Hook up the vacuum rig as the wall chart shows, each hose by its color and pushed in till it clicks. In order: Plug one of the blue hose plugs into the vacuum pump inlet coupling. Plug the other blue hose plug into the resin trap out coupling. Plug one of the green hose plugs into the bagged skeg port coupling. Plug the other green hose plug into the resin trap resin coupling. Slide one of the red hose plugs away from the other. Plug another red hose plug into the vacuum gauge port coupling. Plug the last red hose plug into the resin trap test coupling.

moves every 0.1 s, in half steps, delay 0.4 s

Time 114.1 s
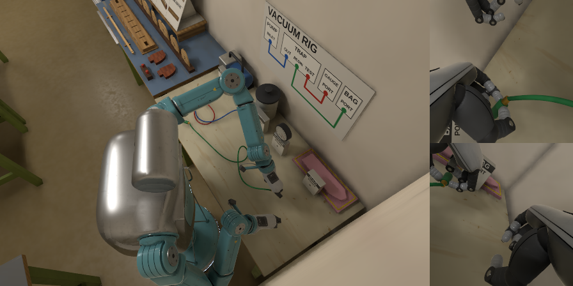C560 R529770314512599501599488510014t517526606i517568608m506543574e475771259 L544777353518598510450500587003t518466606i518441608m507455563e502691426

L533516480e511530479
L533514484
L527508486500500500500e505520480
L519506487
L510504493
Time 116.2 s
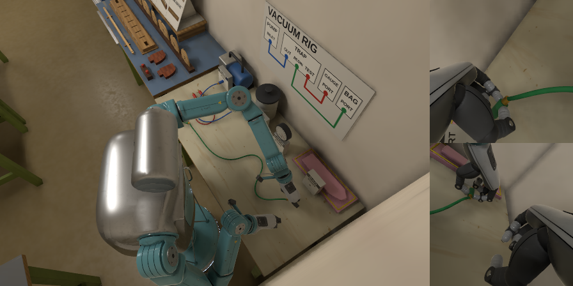C560 R529770314512599501599488510014t517526606i517568608m506543574e475770259 L560784344517598510449500586003t518466606i518441608m507455563e507701414

L529502516
L529502516
L529502516
L527500514500498500500
L521500511
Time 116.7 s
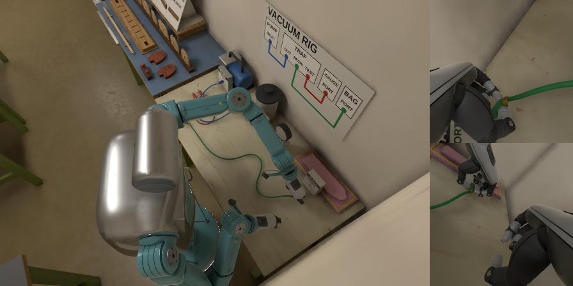C560 R529770314512599501599488510014t517526606i517568608m506543574e475771259 L566784348517598510449500586003t518466606i518441608m507455563e507705415

L515500511
hold
hold
hold
hold
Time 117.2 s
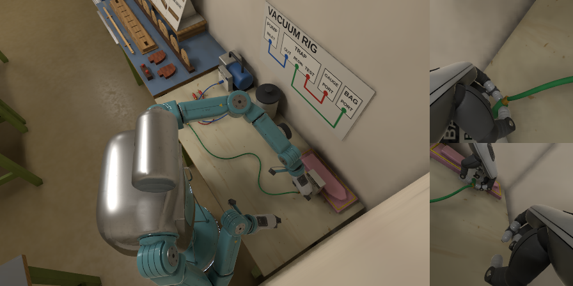C560 R529770314512599501599488510014t517526606i517568608m506543574e475771259 L573785352516598510449500586003t518466606i518441608m507455563e507709415

hold
hold
hold
hold
hold
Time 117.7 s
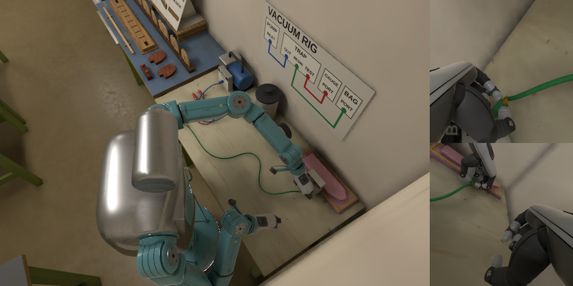C560 R529770314512599501599488510014t517526606i517568608m506543574e475771259 L574785353516598510449500586003t518466606i518441608m507455563e506710415

hold
hold
hold
hold
hold
